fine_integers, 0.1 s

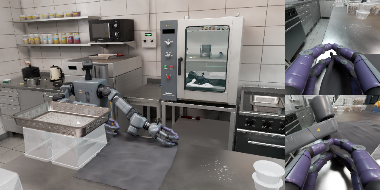R 559 589 58, 8 96 -28, 100 -9 -1, 0, tips 22 -3 176, 22 9 177, -22 13 176, -22 -5 176. L 524 983 33, -5 91 -40, 100 5 1, 0, tips 22 5 178, 22 -10 178, -22 -8 178, -22 12 177. Camera 1787 1348 705, -88 -40 -27, -41 91 -3
55889,58903,5789,-14881,-13605,-11106,0,2211,-328,17612,2211,880,17707,-2211,1257,17647,-2211,-533,17631,52371,98289,3332,-14581,-15441,-9600,0,2211,547,17755,2211,-981,17821,-2211,-840,17752,-2211,1154,17748

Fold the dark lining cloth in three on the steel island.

55921,58953,5735,-14888,-13607,-11100,0,2211,2623,15719,2211,-3390,14851,-2211,-3063,14912,-2211,3523,14789,52387,98363,3169,-14597,-15436,-9568,0,2211,-2630,15735,2211,3354,14823,-2211,3429,14862,-2211,-3345,14892
